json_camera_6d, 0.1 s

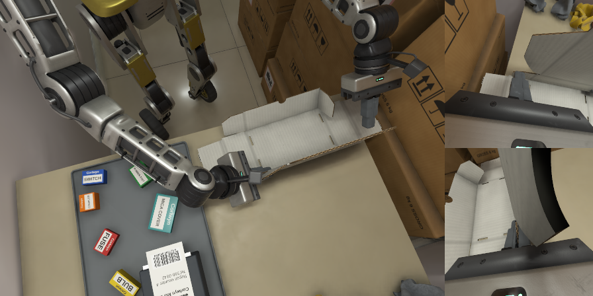R 106 61 613, 75 -6 66, 30 92 -26, 3. L 339 -61 588, 22 85 48, -95 31 -10, 0. Base. Camera 642, 1 -27 -96
{"right": {"position": [0.106, 0.061, 0.613], "rotation": [0.588, -0.395, -0.705, 0.302, 0.917, -0.262], "gripper": 0.003}, "left": {"position": [0.339, -0.061, 0.588], "rotation": [0.232, 0.433, -0.871, -0.947, 0.306, -0.100], "gripper": 0.000}, "base": [0.000, 0.000, 0.000]}

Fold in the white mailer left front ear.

{"right": {"position": [0.106, 0.062, 0.619], "rotation": [0.596, -0.388, -0.703, 0.297, 0.920, -0.256], "gripper": 0.000}, "left": {"position": [0.353, -0.023, 0.587], "rotation": [0.229, 0.409, -0.884, -0.944, 0.314, -0.099], "gripper": 0.000}, "base": [0.000, 0.000, 0.000]}
